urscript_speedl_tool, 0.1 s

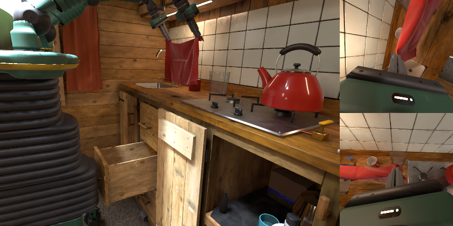R 140 -138 1145, 54 77 34, 67 -15 -73, 2. L -16 -139 1410, 51 83 24, -71 56 -44, 2. Base. Camera 1117, 1 25 97, 100 -4 0

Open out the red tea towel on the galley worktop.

speedl(in_tool([0.000, 0.000, 0.000, 0.00, 0.00, 0.00]), a=5) # right
rq_move(252) # right
speedl(in_tool([0.000, 0.000, 0.000, 0.00, 0.00, 0.00]), a=5) # left
rq_move(249) # left
set_base([0.000, 0.000, 0.00])
